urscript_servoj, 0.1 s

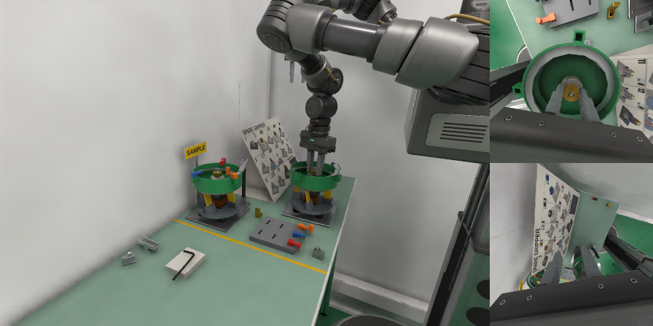R joints 138 16 -123 90 -74 46 37, 531 -181 443, 0 0 -100, -87 -50 0, 36. L joints 108 0 -118 123 -57 1 -87, 370 48 154, 0 0 -100, 90 -44 0, 29. Torso joints 828. Base. Camera 179 844 442, 47 -82 -32, -86 -51 1
servoj([2.4106, 0.2737, -2.1519, 1.5708, -1.2839, 0.8001, 0.6489]) # right
rq_move(172) # right
servoj([1.8828, 0.0013, -2.0616, 2.1498, -0.9992, 0.0145, -1.5262]) # left
rq_move(188) # left
set_torso([0.828])
set_base([0.000, 0.000, 0.0000])

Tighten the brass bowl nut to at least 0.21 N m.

servoj([2.4098, 0.2732, -2.1534, 1.5682, -1.2837, 0.8009, 0.6466]) # right
servoj([1.8810, -0.0008, -2.0634, 2.1456, -0.9983, 0.0129, -1.5392]) # left
rq_move(253) # left
